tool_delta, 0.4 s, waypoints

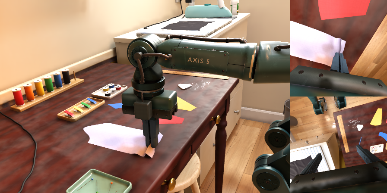R 175 73 1049, 0 100 0, -51 0 -86, 110. L -9 339 536, -1 100 0, 92 0 -39, 2. Camera 352, -3 39 92, 100 7 0

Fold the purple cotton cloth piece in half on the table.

R500500500500500500500 L501491481501501500498
